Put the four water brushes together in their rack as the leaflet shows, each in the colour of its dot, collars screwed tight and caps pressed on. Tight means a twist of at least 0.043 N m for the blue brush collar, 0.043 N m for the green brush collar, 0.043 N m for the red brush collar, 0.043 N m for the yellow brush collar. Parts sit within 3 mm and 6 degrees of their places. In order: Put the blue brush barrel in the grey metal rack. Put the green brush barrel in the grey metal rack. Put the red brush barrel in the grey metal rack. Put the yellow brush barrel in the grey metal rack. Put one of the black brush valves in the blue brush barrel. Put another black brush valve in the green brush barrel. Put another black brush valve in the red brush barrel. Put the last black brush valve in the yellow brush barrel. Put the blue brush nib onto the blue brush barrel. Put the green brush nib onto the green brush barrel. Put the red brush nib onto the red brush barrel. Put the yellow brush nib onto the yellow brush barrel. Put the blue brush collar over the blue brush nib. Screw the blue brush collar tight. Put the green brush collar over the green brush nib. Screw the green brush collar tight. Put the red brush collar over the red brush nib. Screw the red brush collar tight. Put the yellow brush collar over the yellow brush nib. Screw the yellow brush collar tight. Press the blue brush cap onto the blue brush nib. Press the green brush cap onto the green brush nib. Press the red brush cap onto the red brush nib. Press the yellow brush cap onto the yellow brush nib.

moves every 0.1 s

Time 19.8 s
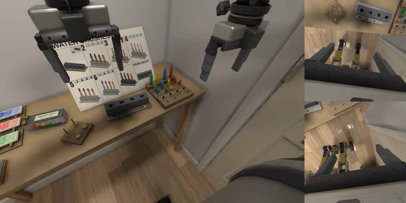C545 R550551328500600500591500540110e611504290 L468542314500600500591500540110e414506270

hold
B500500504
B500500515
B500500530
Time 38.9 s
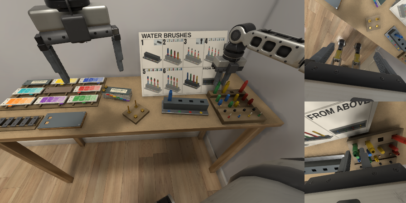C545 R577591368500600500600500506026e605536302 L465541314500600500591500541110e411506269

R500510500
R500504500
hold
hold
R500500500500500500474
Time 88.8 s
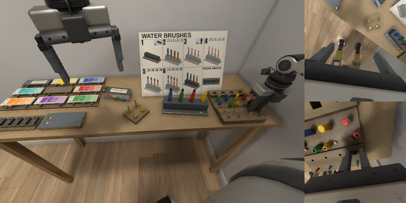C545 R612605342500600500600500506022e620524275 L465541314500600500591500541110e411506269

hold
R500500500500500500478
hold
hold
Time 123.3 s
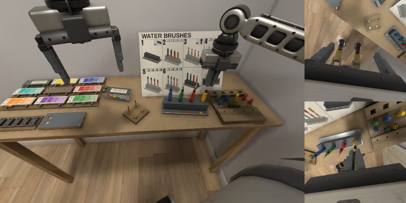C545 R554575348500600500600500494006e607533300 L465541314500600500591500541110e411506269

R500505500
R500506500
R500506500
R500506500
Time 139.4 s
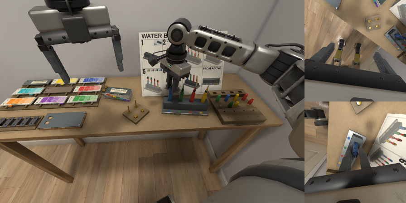C545 R519583351500600500438500578022e583541320 L465541314500600500591500541110e411506270

R500500500500444500500
R500500500500444500500e502494500
R500500500501444500500
R500500501501444500500
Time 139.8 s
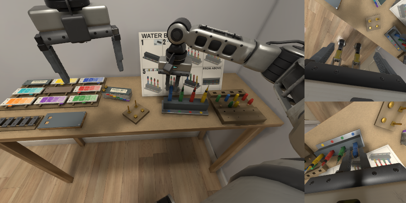C545 R519583351500600500400500507022e583539320 L465541314500600500591500541110e411506269

R500500500500444500500
R500500500500444500500
R500500500500444500500
R500500500500447500500
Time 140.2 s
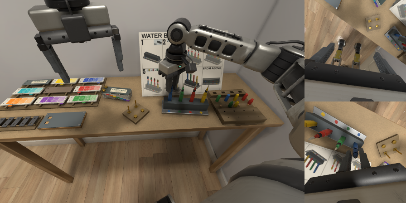C545 R519583351500600500427500431022e583539320 L465541314500600500591500541110e411506269

R500500500500466500500
hold
hold
R500500500500500500478
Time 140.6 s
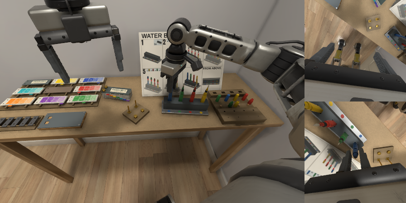C545 R519583351500600500443500418017e583539320 L465541314500600500591500541110e411506269

hold
hold
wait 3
R500500500500523500500
R500500500500547500500e500499500
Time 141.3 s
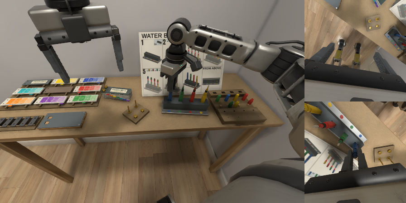C545 R519583351500600500433500426013e583540320 L465541314500600500591500541110e411506269

R500500500500556500500
R500500500500556500500
R500500500500556500500
R500500500500556500500
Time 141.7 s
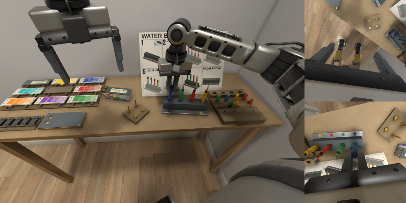C545 R519584351500600500400500500013e583540320 L465541314500600500591500541110e411506269

R500500501500556500500e501498500
R500500501500556500500
R500500501500556500500
R500500500500556500500
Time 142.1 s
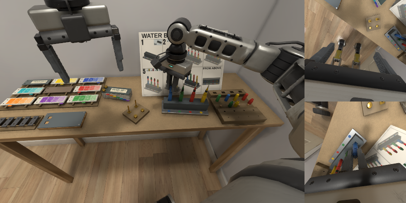C545 R518583351500600500432500574013e583540320 L465541314500600500591500541110e411506269

R500500500500556500500
R500500500500556499500
R500500500500557499500
R501500500500557500500
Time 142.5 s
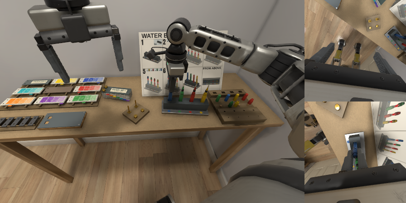C545 R518583351500600500509500600013e582541320 L465541314500600500591500541110e411506269

R501500500500556500500e500499500
R500500500500556500500
R500500500500556500500
R500501500500556500500
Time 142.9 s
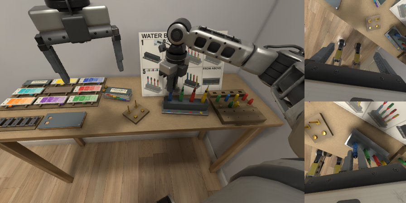C545 R519584351500600500580500560013e582542320 L465541314500600500591500541110e411506270

R500500500500556500500
R500500500500556499500
R500500500500556499500e500500500
R500500500500556500500
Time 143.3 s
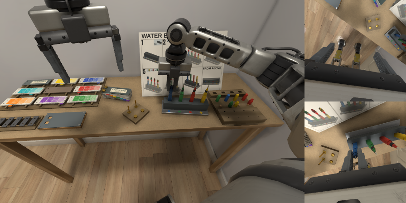C545 R518584351500600500598500482013e582543320 L465541314500600500591500541110e411506269

R501500500500556500500
R501500500500557500500
R500500500500557500500
R500500500500556499500
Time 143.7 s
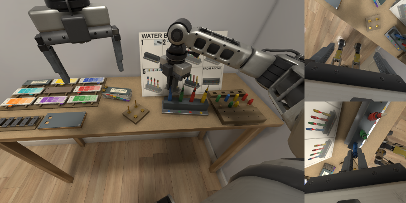C545 R519584351499600500552500415013e582545319 L465541314500600500591500541110e411506269

R500500500500556499500e498500501
R500500500500552500515
R501500500500533500509
hold
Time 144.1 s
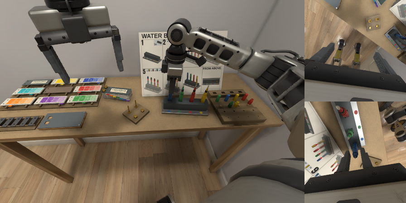C545 R519584351500600500486500401022e582545319 L465541314500600500591500541110e411506270

R500500500500502500500
R499500500500496500500
R500500500500477500500
R500500500500456500500
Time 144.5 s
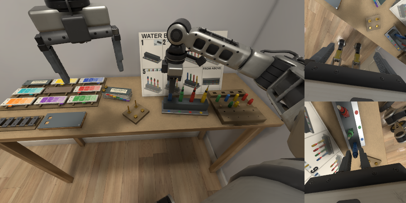C545 R519584351500600500498500400022e581545319 L465541314500600500591500541110e411506269

R500500500500446500500
R500500500500444500500
R500500500500444500500e503494500
R500500500500444500500
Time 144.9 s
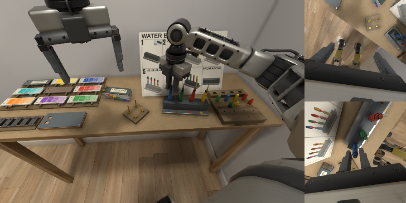C545 R519584351500600500571500430022e582544319 L465541314500600500591500541110e411506269

R500500500500444500500
R500500500500444500500
R500500500500443500500
R500500500500443500500
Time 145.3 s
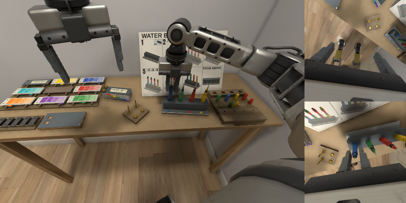C545 R519583351500600500600500506022e582543320 L465541314500600500591500541110e411506269

R500500500500444500500
R500500500500444500500e502494500
R500500500500444500500
R500500500500444500500
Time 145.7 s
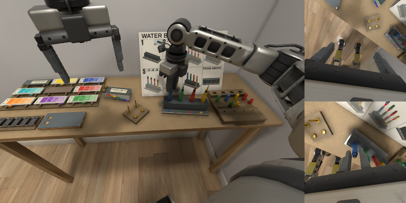C545 R519584351500600500563500578022e583541320 L465541314500600500591500541110e411506269

R500501500500444500500
R500500500500444500500
R500500500500444500500
R500500500500444500500
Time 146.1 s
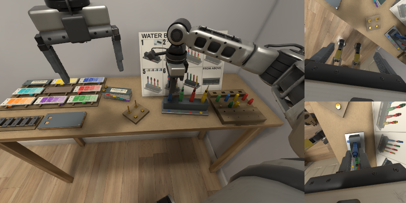C545 R519584351500600500485500599022e583541320 L465541314500600500591500541110e411506269

R500500500500444500500
R500500500500444500500e502494500
R500500500500444500500
R500499501501444500500
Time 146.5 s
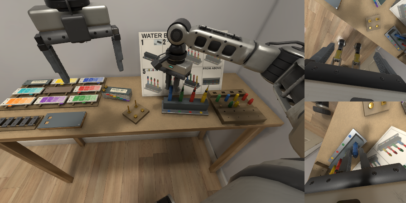C545 R519584351500600500417500556022e583540320 L465541314500600500591500541110e411506269

R500500500500443500500
R500500500500444500500
R500500500500444500500
R500500500500444500500
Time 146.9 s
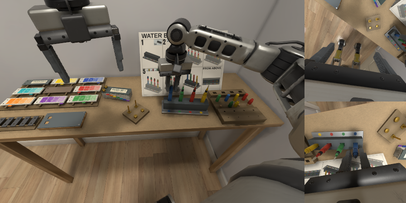C545 R519584351500600500403500476022e583540320 L465541314500600500591500541110e411506269

R500500500500444500500
R500500500500447500500
R500500500500467500500
R500500500500488500500e501496500
